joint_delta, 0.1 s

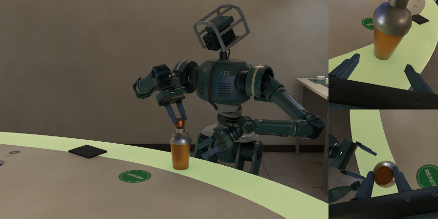R joints 84 8 -63 72 -95 82 -16, 539 87 1126, 12 53 -84, 98 -22 0, 43. L joints 24 59 -36 120 -112 37 -7, 481 159 988, 58 -65 -50, -75 -66 0, 104. Torso joints 435. Base. Camera 1757 948 1516, -77 -59 -23, -61 80 -2

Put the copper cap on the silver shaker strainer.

R497493496496495492502490
